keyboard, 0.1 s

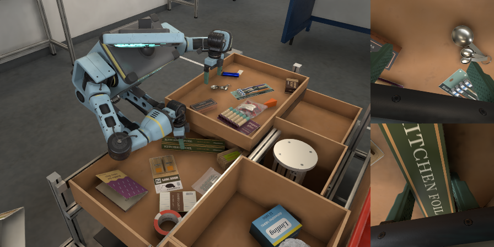R 5 1005 1091, 16 99 0, 9 -1 100, 50. L 159 802 1383, 0 100 -1, 62 1 79, 110. Base. Camera 1451, 1 63 78, 100 -2 0

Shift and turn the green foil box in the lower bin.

R> r3 x15
